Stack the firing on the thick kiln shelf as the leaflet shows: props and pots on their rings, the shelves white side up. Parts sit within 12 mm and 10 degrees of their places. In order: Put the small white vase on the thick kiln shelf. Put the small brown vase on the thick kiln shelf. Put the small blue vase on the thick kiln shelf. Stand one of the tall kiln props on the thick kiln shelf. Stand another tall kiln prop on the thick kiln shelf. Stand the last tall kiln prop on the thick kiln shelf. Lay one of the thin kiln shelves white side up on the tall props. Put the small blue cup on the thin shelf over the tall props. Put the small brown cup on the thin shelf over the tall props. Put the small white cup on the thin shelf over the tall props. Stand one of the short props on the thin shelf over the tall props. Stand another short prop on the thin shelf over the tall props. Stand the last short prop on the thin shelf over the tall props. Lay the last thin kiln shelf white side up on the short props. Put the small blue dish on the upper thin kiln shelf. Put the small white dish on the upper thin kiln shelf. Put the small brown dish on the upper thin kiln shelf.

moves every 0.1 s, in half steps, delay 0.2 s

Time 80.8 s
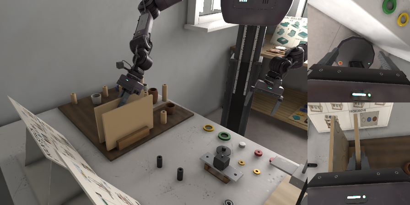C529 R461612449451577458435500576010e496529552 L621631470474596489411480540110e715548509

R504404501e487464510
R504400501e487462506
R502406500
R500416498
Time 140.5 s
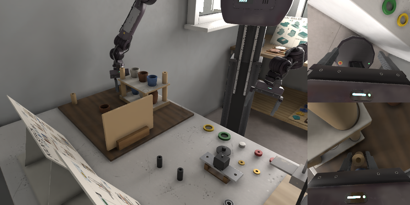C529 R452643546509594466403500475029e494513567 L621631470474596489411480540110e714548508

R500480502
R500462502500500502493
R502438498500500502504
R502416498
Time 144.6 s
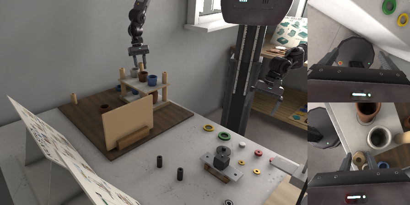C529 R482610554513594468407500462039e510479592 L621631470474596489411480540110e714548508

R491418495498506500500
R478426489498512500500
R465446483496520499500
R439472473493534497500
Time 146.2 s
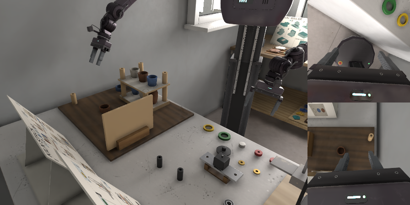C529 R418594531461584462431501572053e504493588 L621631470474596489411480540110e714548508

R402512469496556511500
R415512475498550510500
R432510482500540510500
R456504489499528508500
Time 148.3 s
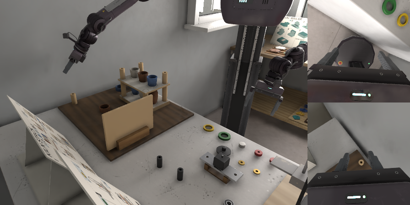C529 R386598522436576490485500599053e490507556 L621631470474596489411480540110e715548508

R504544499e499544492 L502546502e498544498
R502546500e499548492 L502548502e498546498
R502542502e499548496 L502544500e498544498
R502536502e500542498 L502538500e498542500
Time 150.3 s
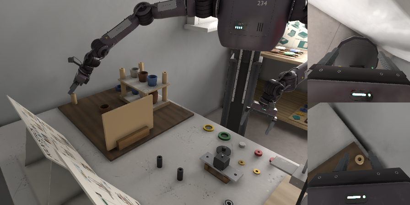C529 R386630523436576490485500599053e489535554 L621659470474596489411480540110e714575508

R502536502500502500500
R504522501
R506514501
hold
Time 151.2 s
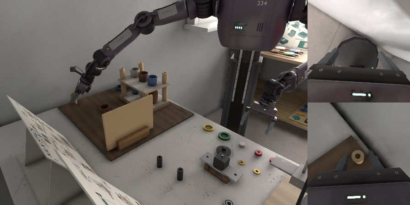C529 R386642523436577491486500599053e491545546 L621659470474596489411480540110e715575508

hold
hold
hold
R504488499
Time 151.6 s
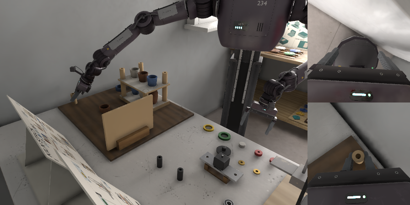C529 R386642523436577491486500599027e490545546 L621659470474596489411480540110e715575508

R502470500500500500493
R502458500500500500504
R502458500
R502470500
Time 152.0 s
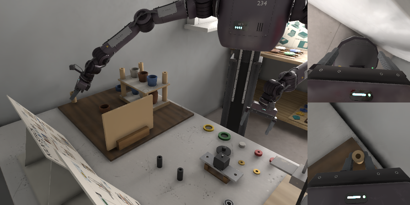C529 R386638523436577491486500599027e490542548 L621659470474596489411480540110e714575508

hold
hold
hold
hold
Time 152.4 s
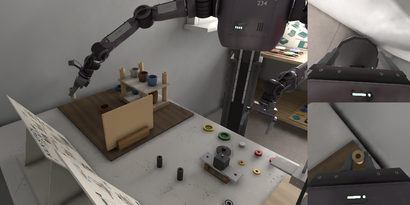C529 R386633523437577491486500599027e489538551 L621659470474596489411480540110e714575508

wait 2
R516480498500494502500
R533462493500488502500
R551442488500484500500 L502500502
R564428482500478500500
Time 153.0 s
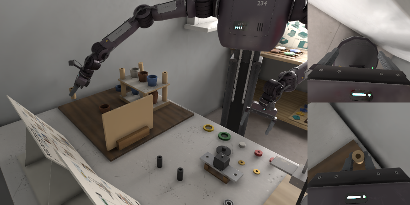C529 R387632522436576490484499599027e490536554 L621659470474596489411480540110e714575508

R572422481498474500500
R576422478498472498500
R579426475500472498500
R583432475500472500500e539488567
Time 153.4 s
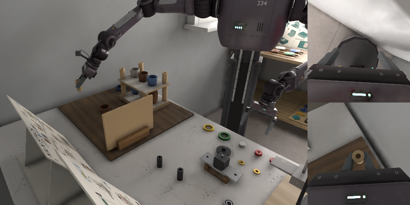C529 R400618519438576480469500595027e494526573 L621659470474596489411480540110e714575508

R591452474500468500500e540494559
R599472472500464500500e538490549
R603484472500464500500e535490541
R605490471500464498500
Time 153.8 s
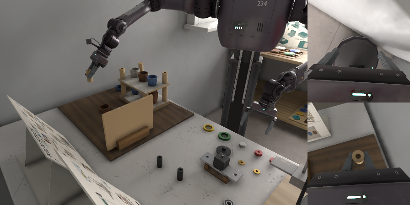C529 R418604513444576467448500586027e504523588 L621659470474596489411480540110e714576508

R605492469500462498500
R605490469500462500500
R605492471500462500500
R605494471500462498500e523494521
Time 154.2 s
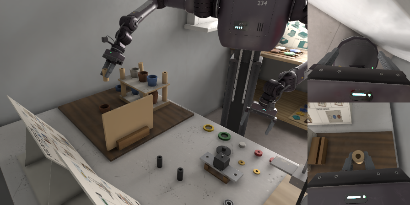C529 R441601506456576453427499568027e511520596 L621659470474596489411480540110e714575508

R601496474500464498500e521496519
R599496474500464500500e516494512
R598496477500464500500e514494510
R592498480500468500500
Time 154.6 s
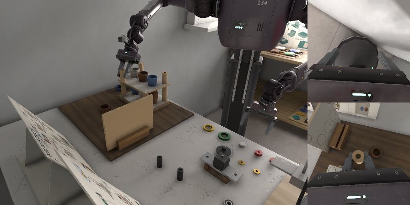C529 R463600499471576443411500545027e517518600 L621659470474596489411480540110e714575508

R578508484500474498500
R561520488500478498500
R541532492500484500500
R527540494500492500500
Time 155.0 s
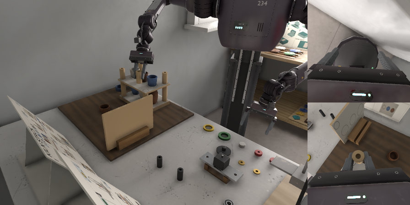C529 R483600494486577437402500522027e519517602 L621659470474596489411480540110e714576508

R514534498498496500500
R506522501
R502510502
R502502500500500500515
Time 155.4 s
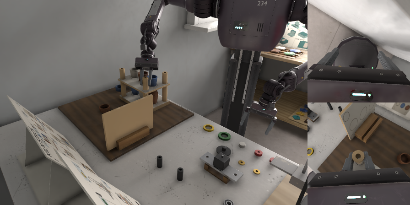C529 R489608493491576436401500513027e515517599 L621659470474596489411480540110e714576508

R502500500502500500512
R502500502
hold
R502498500
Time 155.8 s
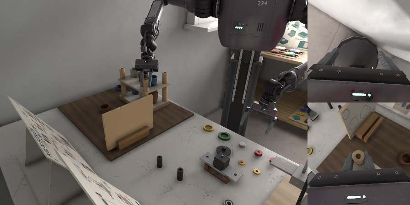C529 R489610493492576436401500513027e515517599 L621659470474596489411480540110e714576508

hold
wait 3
R502480500
R502458500498500500504
R502436498e525498518
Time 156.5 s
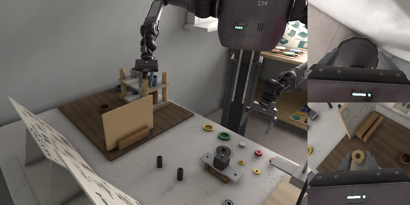C529 R489610493492577436401500513039e515517598 L621659470474596489411480540110e714576508

R501424492500504500500e523502519
R495430479500508500500e505506505
R490450463500514500503
R484472438502522500497
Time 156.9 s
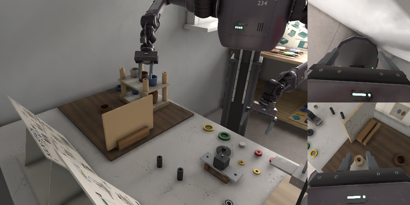C529 R489597492491576436401500514040e519517602 L621659470474596489411480540110e714576508

R479492416502530500500
R476502409500534500500
R474504409498536502500
R474506409500536502500
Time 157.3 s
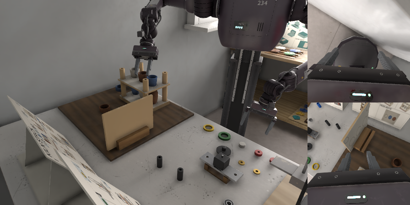C529 R485590479481577439405500530042e509520593 L621659470474596489411480540110e714575508

R476508411500536500500
R476508409500536500500
R474512413500534502500
R478510424500528502500e480514388
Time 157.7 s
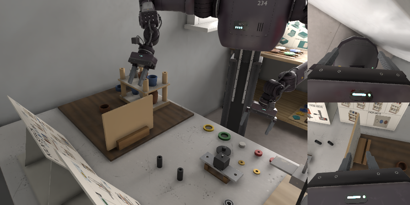C529 R478592458465576446417500555040e493525569 L621659470474596489411480540110e714575508

R483508442500524500500e492506408
R488504459500518502500
R494506477500510502500
R498504490
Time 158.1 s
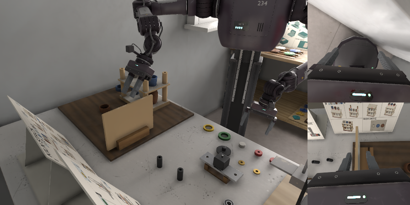C529 R473595441453577456431500573040e488529544 L621659470474596489411480540110e714575508

hold
hold
hold
hold
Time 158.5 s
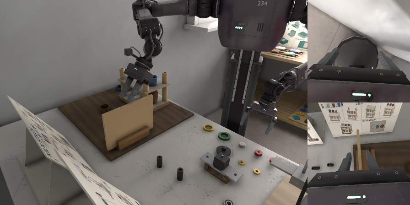C529 R472596438451576458435500576040e488530539 L621659470474596489411480540110e715575508

hold
R500498502
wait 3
R502514502
R502530502
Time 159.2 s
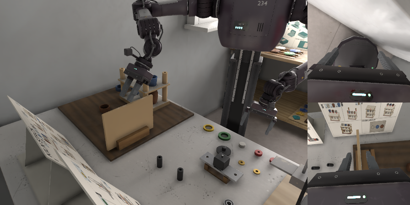C529 R471596438451576458434500576040e488530539 L621659470474596489411480540110e714575508

R502544500
R504554499
R504550501
R502540502
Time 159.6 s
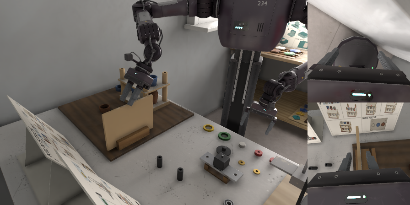C529 R471603438451576458435499576040e488532539 L621659470474596489411480540110e714575508

R502528502
R502516502
hold
hold
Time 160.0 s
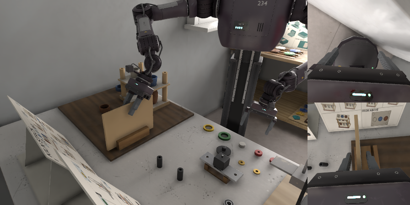C529 R472612438451576458435500576040e488535538 L621659470474596489411480540110e714575508

hold
R502498500500500500460
hold
hold
hold
